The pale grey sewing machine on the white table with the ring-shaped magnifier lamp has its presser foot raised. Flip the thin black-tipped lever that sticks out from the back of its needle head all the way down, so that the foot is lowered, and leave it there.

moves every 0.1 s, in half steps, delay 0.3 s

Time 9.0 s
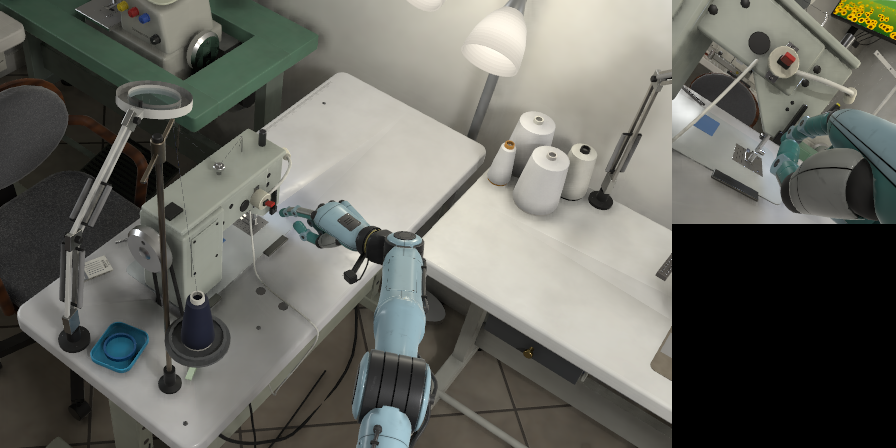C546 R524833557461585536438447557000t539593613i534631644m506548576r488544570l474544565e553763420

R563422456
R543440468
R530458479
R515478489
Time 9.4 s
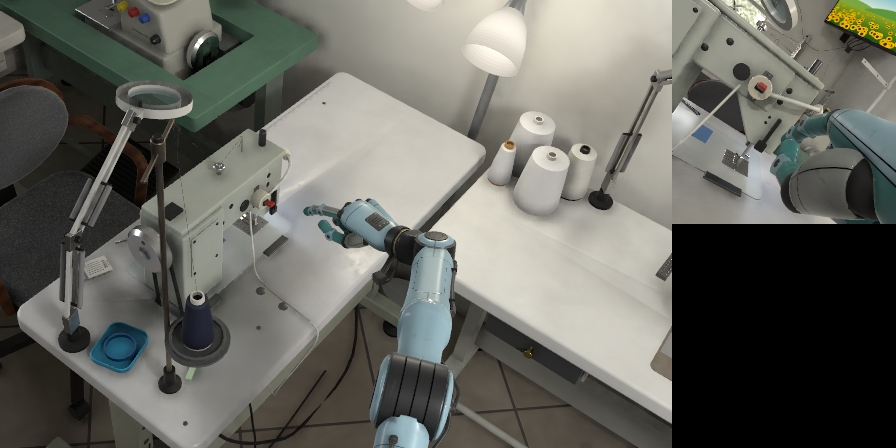C546 R536820548461584537438446557000t539593613i534631644m506548576r488544570l474544565e558753412

hold
hold
hold
hold
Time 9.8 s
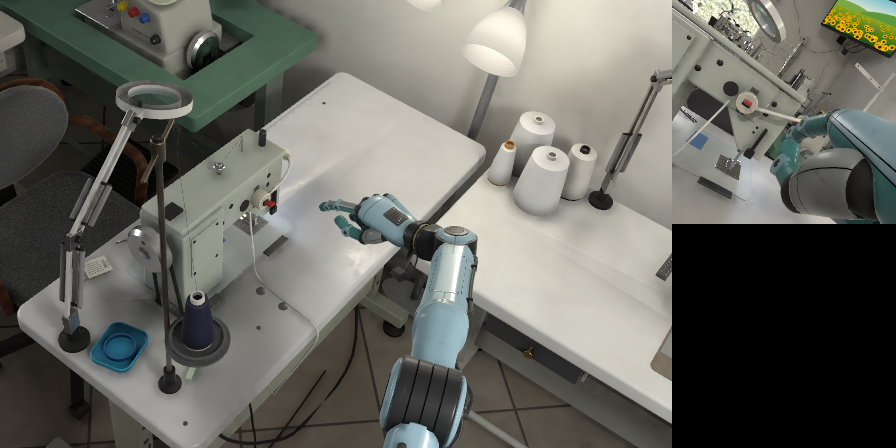C546 R541813545461585536438447558000t539593613i534631644m506548576r488544570l474544565e559750409

hold
hold
hold
hold
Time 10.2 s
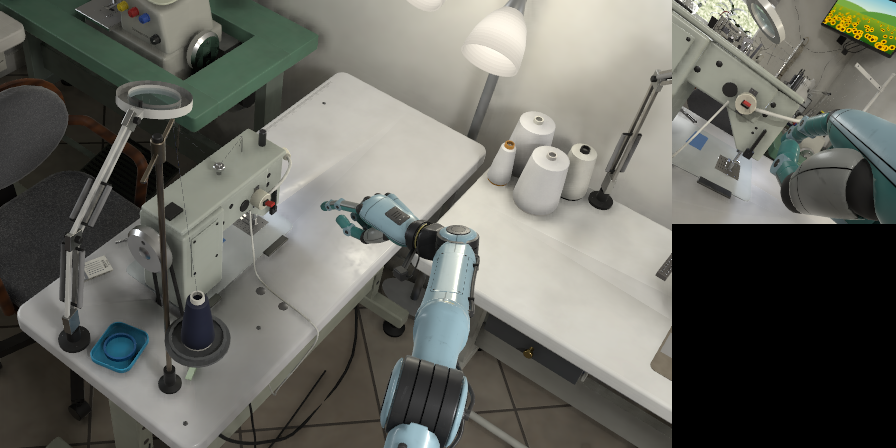C546 R542813545461585536438447558000t539593613i534631644m506548576r488544570l474544565e559750409

hold
hold
hold
hold
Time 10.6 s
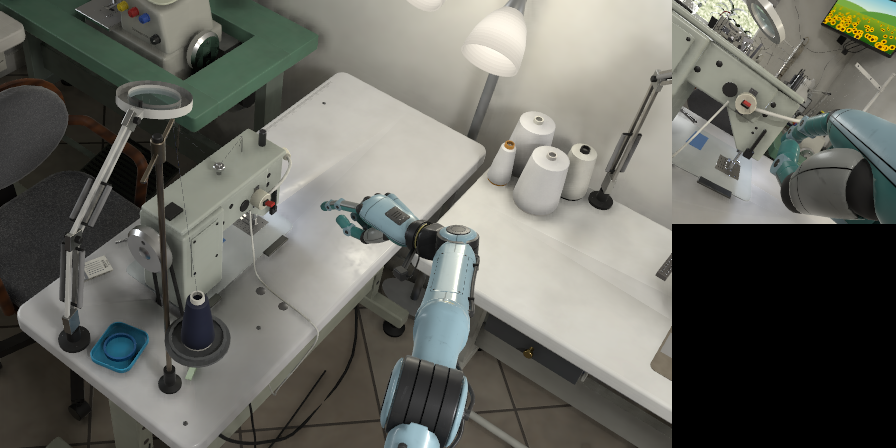C546 R542813545461585536438447558000t539593613i534631644m506548576r488544570l474544565e559750409

done
